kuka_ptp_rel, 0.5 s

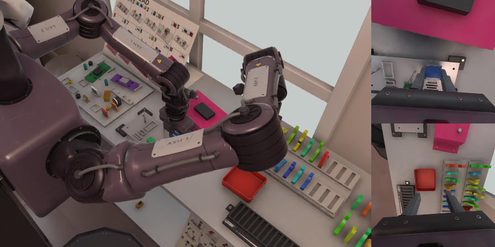R joints 127 44 -136 93 -69 24 -145, 524 -311 203, 0 1 -100, 99 13 0, 60. L joints 92 -1 -114 80 -66 6 -8, 451 -53 43, 0 0 -100, 1 -100 0, 35. Torso joints 820. Base. Camera -73 -594 1038, 46 44 -77, 69 -73 0

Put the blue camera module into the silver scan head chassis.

R: PTP_REL {A1 -0.05, A2 -0.08, A3 0.01, A4 -0.09, A5 0.01, A6 0.04, A7 0.00}
L: PTP_REL {A1 -0.82, A2 -0.77, A3 -0.66, A4 -1.32, A5 0.17, A6 -0.01, A7 -0.42}
L: GRIP(24.8)
